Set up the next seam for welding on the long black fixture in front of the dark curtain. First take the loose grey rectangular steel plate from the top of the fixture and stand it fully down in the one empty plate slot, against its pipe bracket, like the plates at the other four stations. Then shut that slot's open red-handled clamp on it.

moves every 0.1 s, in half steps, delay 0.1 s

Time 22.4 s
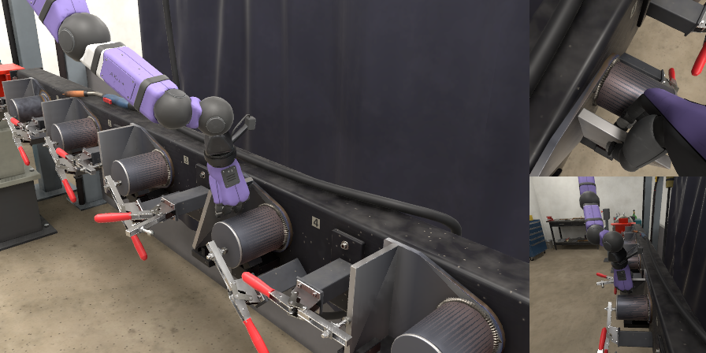C523 R479621512477568570546571447007t514536622i521556621m510559625r488559621l473573608e409533515

R477506525493500495500
R475510529493500495500
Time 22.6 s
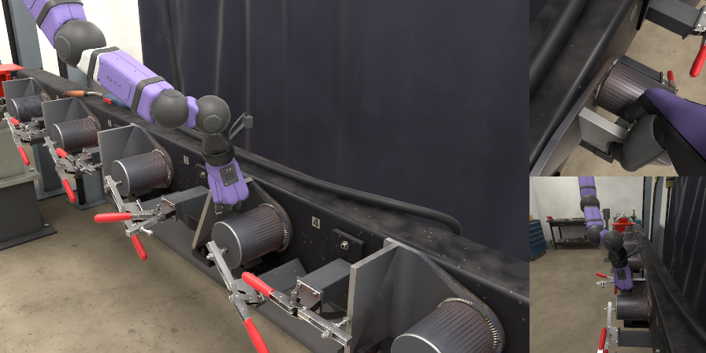C523 R479621512479571568549567444007t514536622i521556621m510558625r488559620l473573608e404537518

R467512535489500492500
R461516543485500488500t507540475m495484492r500494498
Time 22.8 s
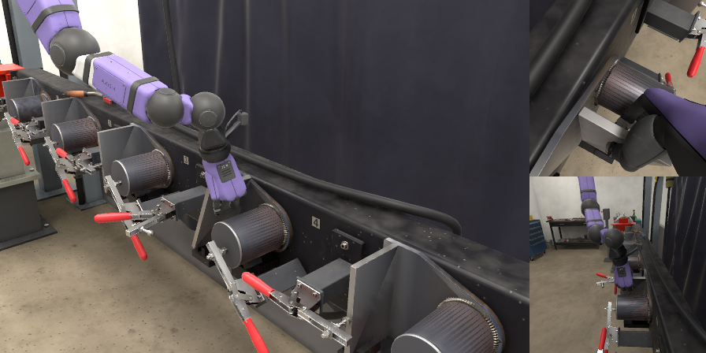C523 R478620514482574565551564442006t514535622i521556621m510558625r488558620l473573608e400541521

R464506539480500483500
R461510545476500481500
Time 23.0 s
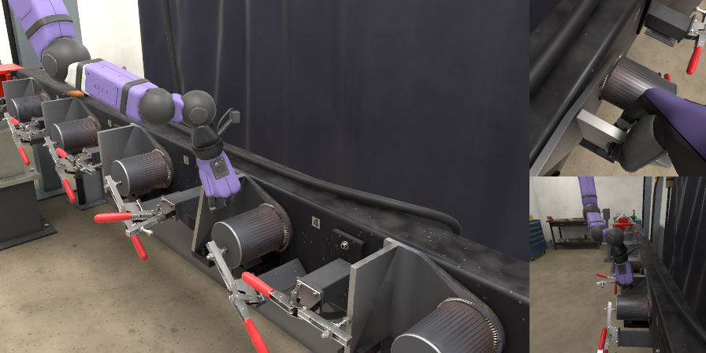C523 R475621518487580559555555437007t513535622i521555621m507558625r487558620l473573608e386550532

R463512546477500483500
R477510537484502486500
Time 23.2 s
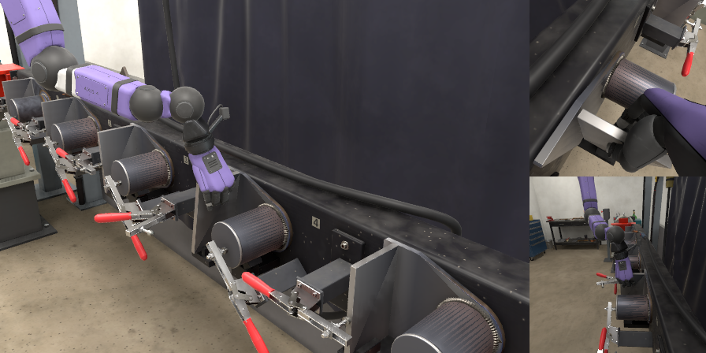C523 R471623522493586551559545433007t512535622i521556621m504559625r487559620l473573608e376554540

R497502524492502493500
R504504521
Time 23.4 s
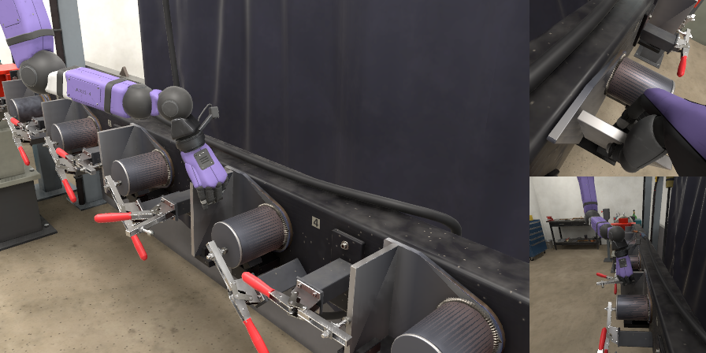C523 R470623524499589546561537430007t512535622i521555621m503558625r487559620l473573608e372555542

R507504514501500502500
hold
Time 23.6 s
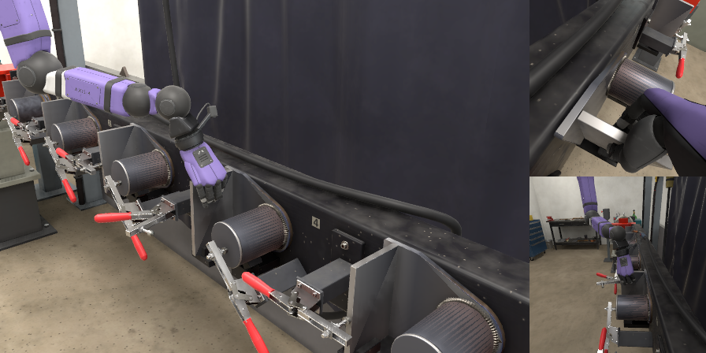C523 R470623525499589545561536429007t511534622i521555621m503558624r487559620l473573608e372555543

hold
R502514512498500501500t507532484i499487495m501487495r501495498
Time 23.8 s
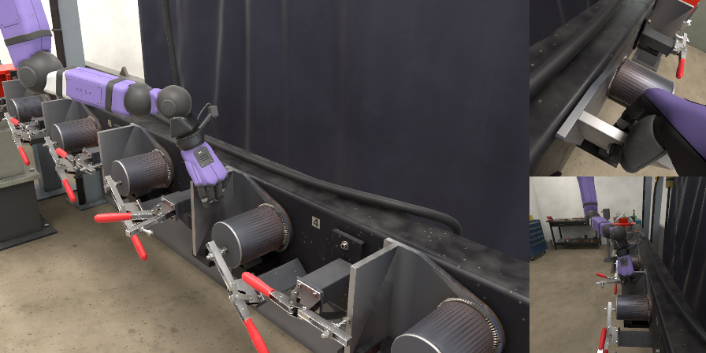C523 R470623525499589545561536429007t511534622i521555621m503558624r487559620l473573608e372555543

Rt502512496i500495498m501496498r500498499
Rt501500500i500502500m500502500r500502500l500501500
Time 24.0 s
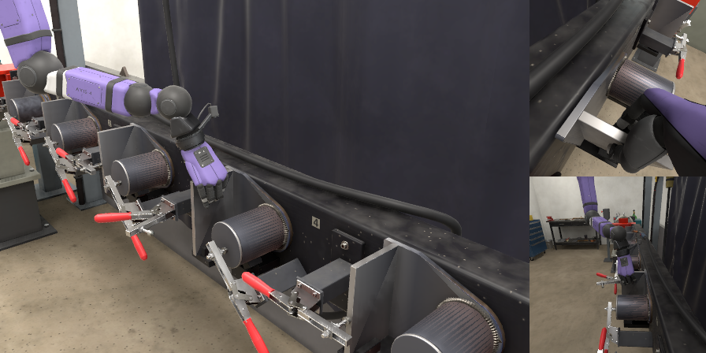C523 R471623525499590544561535429007t511534622i520554621m503557624r487558620l473573608e372555543

Rt501499500i501503501m500504500r500504500l500502500
Rt501498499i500504501m500504500r500505500l500504499
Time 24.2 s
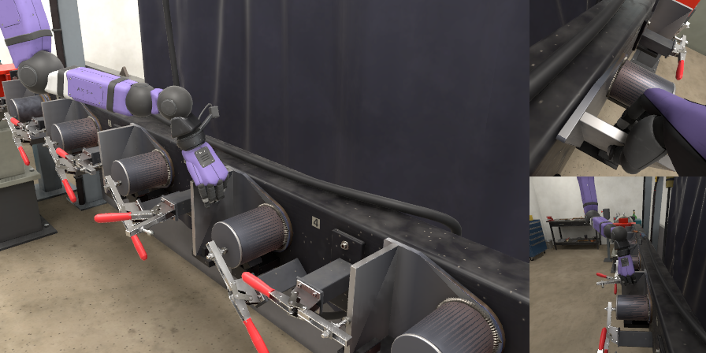C523 R471624526499590543561535429010t510532623i520555621m503558624r487559620l473574608e372555543

Rt501497499i500504501m500505500r500505500l500505499
Rt503491499i500513501m500511499r500509500l500509498
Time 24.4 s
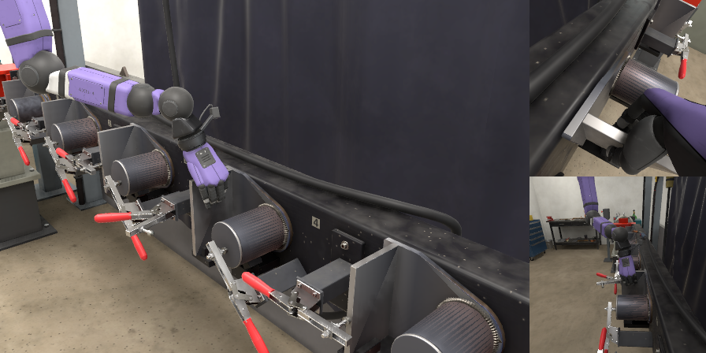C523 R471624527499590544561535429013t510531623i521557622m503560624r487561620l473575608e372555543

Rt504491499r500509500l500509498
Rt503496500m501506499r500506500l500506499
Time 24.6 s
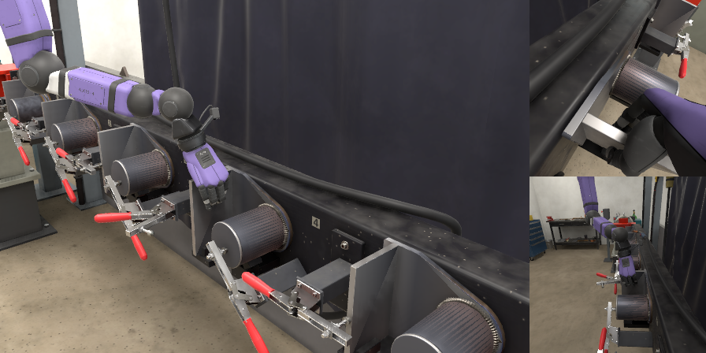C523 R471625527499590544561535429025t512526622i520564623m503567624r487567620l472581606e372555543

Rt502500500l500501500
R498498501t501502501l500497501
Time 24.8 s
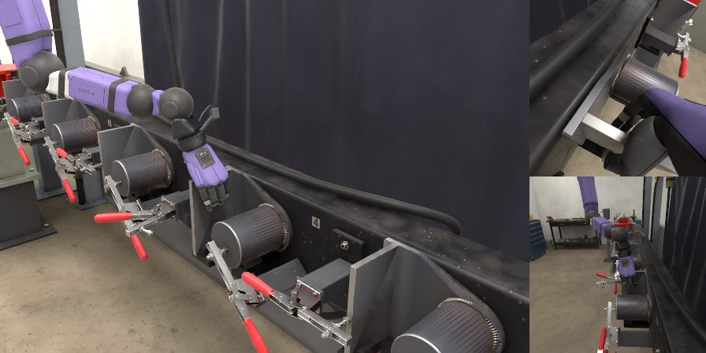C523 R471625527499590544561536429032t514523621i521569623m503571623r487571620l472585606e372555543

R497486499l500495501
R497472499l500494501
